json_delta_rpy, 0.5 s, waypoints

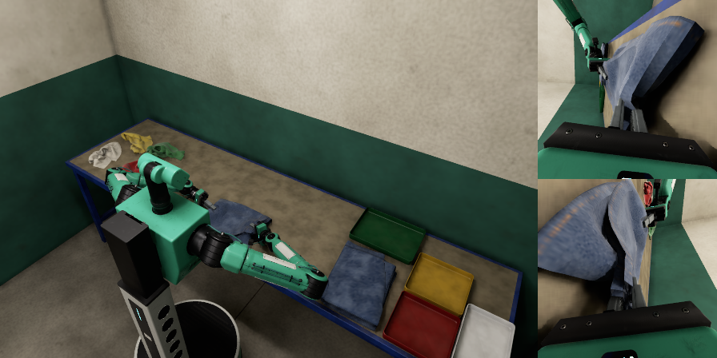R 486 -105 47, 35 88 -31, 12 29 95, 13. L 473 156 47, 0 -95 -31, 1 31 -95, 11. Base. Camera -583 -945 1470, 64 44 -63, 57 -82 0

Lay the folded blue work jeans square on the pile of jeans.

{"right": {"position": {"x": 5.3, "y": -10.6, "z": 56.4}, "rotation": {"roll": -9.8, "pitch": 3.9, "yaw": -0.1}, "grip": 0.06}, "left": {"position": {"x": 1.9, "y": 5.3, "z": 57.3}, "rotation": {"roll": 10.5, "pitch": 0.2, "yaw": 0.6}, "grip": 0.06}, "base": {"forward": -0.2, "left": 0.0, "turn_left": 0.0}}
